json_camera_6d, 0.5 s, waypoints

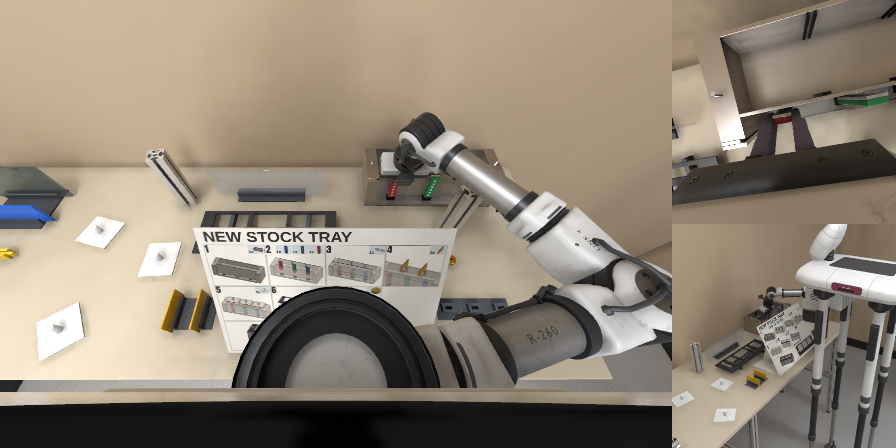R 162 -117 697, 1 20 98, 100 0 -1, 21. Base. Head 0 57. Camera 614, 0 -54 -84
{"arm": {"position": [0.162, -0.117, 0.697], "rotation": [0.007, -0.979, 0.202, 1.000, 0.004, -0.014], "gripper": 0.021}, "base": [0.000, 0.000, 0.000], "head": [0.000, 1.001]}

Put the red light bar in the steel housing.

{"arm": {"position": [0.162, -0.118, 0.695], "rotation": [0.011, -0.978, 0.206, 1.000, 0.010, -0.005], "gripper": 0.034}, "base": [0.000, 0.000, 0.000], "head": [0.001, 1.000]}
